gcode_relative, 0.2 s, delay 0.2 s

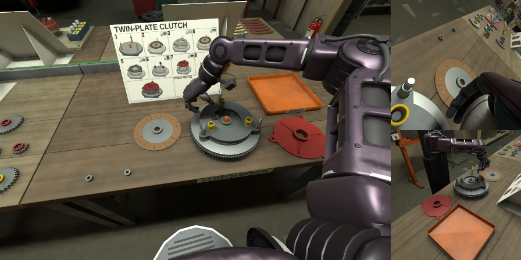R 491 -111 962, 0 -14 -99, 5 99 -14, 46, tips 6 -21 98, 17 37 100, 4 37 97, -8 34 55, -18 33 50. Base. Head -13 52. Camera 124 -19 1341, 60 -14 -79, -23 -97 0

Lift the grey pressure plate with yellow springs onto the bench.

G91 G1 X0.0 Y0.0 Z0.0 A0.0 B0.0 C0.0 S62.6
M100 (thumb) 0.1 -1.2 -1.3
M100 (index) 0.5 6.4 2.5
M100 (middle) -0.5 5.9 3.9
